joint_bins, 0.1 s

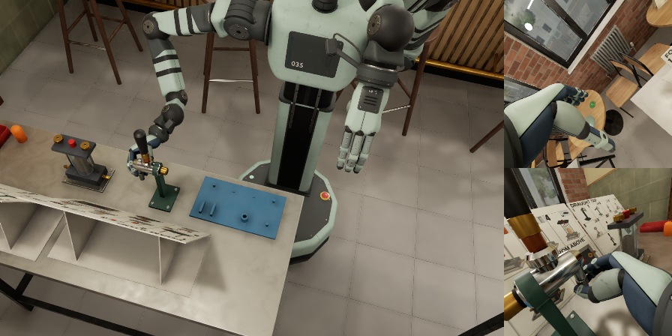R joints -16 74 142 114 -49 35 -46, 460 -409 105, 85 33 -40, 36 -93 2, 14, tips 13 25 105, 21 52 106, 5 51 105, -8 34 52. L joints 156 5 45 64 63 -44 -32, 550 111 552, 0 0 -100, -100 0 0, 81, tips 13 10 103, 18 -89 104, 3 -89 105, -11 -90 102. Torso joints 833. Base. Camera 1042 43 1126, -56 -12 -82, -27 96 4

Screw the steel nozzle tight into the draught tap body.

132 139 124 110 141 85 142 0 128 128 128 128 128 128 128 128 128 128 128 127 128 128 128 128 128 128 128 255 128 128 128 128 128 128 128 128 128 128 128 128 128 128 128 128
